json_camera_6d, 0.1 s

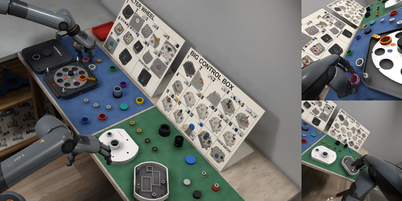R -203 187 1349, -8 70 71, 93 -20 30, 96, tips 17 -13 122, 29 106 123, 6 107 125, -18 107 121. L -307 -203 1987, -8 70 71, -98 -18 6, 14, tips 16 -25 123, 25 -67 125, 6 -44 65, -13 -41 57. Base. Camera 2180, 8 -70 -71
{"right": {"position": [-0.203, 0.187, 1.349], "rotation": [-0.347, -0.689, 0.637, 0.934, -0.195, 0.298], "gripper": 0.096, "thumb": [0.017, -0.013, 0.122], "index": [0.029, 0.106, 0.123], "middle": [0.006, 0.107, 0.125], "ring": [-0.018, 0.107, 0.121]}, "left": {"position": [-0.307, -0.203, 1.987], "rotation": [-0.172, 0.692, -0.701, -0.982, -0.180, 0.064], "gripper": 0.014, "thumb": [0.016, -0.025, 0.123], "index": [0.025, -0.067, 0.125], "middle": [0.006, -0.044, 0.065], "ring": [-0.013, -0.041, 0.057]}, "base": [0.000, 0.000, 0.000]}

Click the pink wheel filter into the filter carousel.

{"right": {"position": [-0.203, 0.188, 1.349], "rotation": [-0.347, -0.689, 0.636, 0.934, -0.196, 0.298], "gripper": 0.096, "thumb": [0.017, -0.013, 0.122], "index": [0.029, 0.106, 0.124], "middle": [0.006, 0.107, 0.125], "ring": [-0.018, 0.107, 0.121]}, "left": {"position": [-0.305, -0.213, 1.976], "rotation": [-0.172, 0.692, -0.701, -0.982, -0.180, 0.064], "gripper": 0.000, "thumb": [0.018, -0.036, 0.121], "index": [0.024, -0.055, 0.122], "middle": [0.006, -0.045, 0.063], "ring": [-0.013, -0.042, 0.057]}, "base": [0.000, 0.000, 0.000]}
